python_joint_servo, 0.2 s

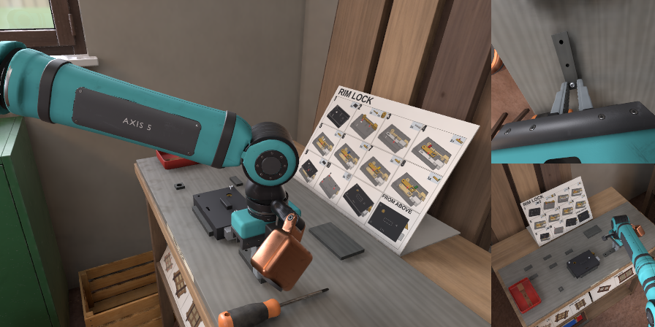R joints 22 10 98 0 72 66, 698 -258 45, -1 0 -100, 100 3 -1, 16. Camera 464 -708 478, 37 84 -41, 92 -40 0
arm.servo_j([0.385, 0.178, 1.704, 0.000, 1.260, 1.153])
arm.gripper.move(0.016)

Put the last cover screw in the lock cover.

arm.servo_j([0.385, 0.178, 1.710, 0.000, 1.255, 1.152])
arm.gripper.move(0.026)
